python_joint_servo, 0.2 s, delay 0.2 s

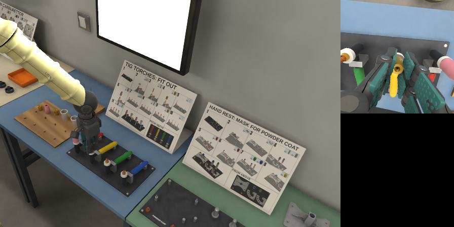R joints 157 -8 -21 127 27 -36 153, 564 -338 117, 1 1 -100, 20 98 1, 14. Torso joints 553. Base. Camera 22 -1010 1026, 66 39 -64, 57 -81 10
arm.servo_j([2.742, -0.143, -0.361, 2.213, 0.466, -0.637, 2.673])
arm.gripper.move(0.014)
torso.move(0.553)
base.move(0.000, 0.000, 0.000)

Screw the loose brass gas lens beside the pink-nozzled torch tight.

arm.servo_j([2.741, -0.144, -0.361, 2.213, 0.469, -0.636, 2.677])
arm.gripper.move(0.024)
